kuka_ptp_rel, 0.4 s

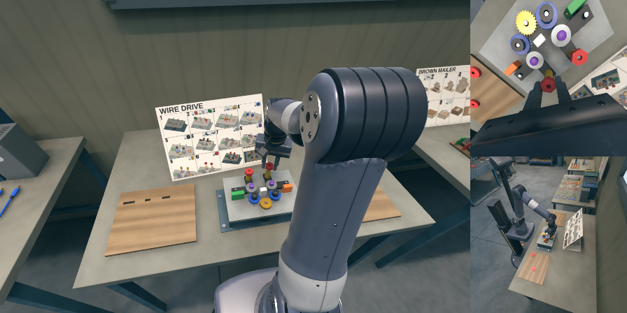R joints 8 24 93 0 63 -164, 462 -59 146, 0 0 -100, 41 91 0, 29. Torso joints 500. Base. Head -10 46. Camera 20 140 677, 69 -12 -72, -17 -99 0

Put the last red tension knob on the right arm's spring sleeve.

PTP_REL {A1 -0.05, A2 1.02, A3 0.97, A4 0.00, A5 -1.99, A6 0.05}
GRIP(1.0)
